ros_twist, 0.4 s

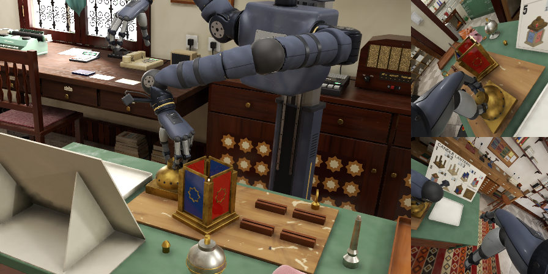R 473 -244 1155, 0 0 -100, 100 0 0, 96, tips 15 -12 123, 21 106 124, 4 106 125, -13 107 122, -28 104 102. L 565 43 893, 0 0 -100, -7 -100 0, 24, tips 15 -27 124, 24 -66 126, 6 -66 125, -10 -40 62, -21 -39 56. Base. Camera 1367 899 1433, -68 -63 -37, -69 72 4

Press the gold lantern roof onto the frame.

right_twist: {linear: {x: 0.000, y: 0.000, z: 0.000}, angular: {x: 0.00, y: 0.00, z: 0.00}}
right_gripper: {position: 0.096}
right_thumb: {thumb_x: 0.000, thumb_y: 0.000, thumb_z: 0.000}
right_index: {index_x: 0.000, index_y: 0.000, index_z: 0.000}
right_middle: {middle_x: 0.000, middle_y: 0.000, middle_z: 0.000}
right_ring: {ring_x: 0.000, ring_y: 0.000, ring_z: 0.000}
right_little: {little_x: 0.000, little_y: 0.000, little_z: 0.000}
left_twist: {linear: {x: 0.001, y: 0.002, z: 0.092}, angular: {x: 0.01, y: 0.01, z: -0.09}}
left_gripper: {position: 0.010}
left_thumb: {thumb_x: 0.000, thumb_y: 0.000, thumb_z: 0.000}
left_index: {index_x: 0.000, index_y: 0.000, index_z: 0.000}
left_middle: {middle_x: 0.000, middle_y: 0.000, middle_z: 0.000}
left_ring: {ring_x: 0.000, ring_y: -0.003, ring_z: -0.007}
left_little: {little_x: -0.002, little_y: 0.001, little_z: -0.005}
cmd_vel: {linear: {x: 0.000, y: 0.000}, angular: {z: 0.000}}
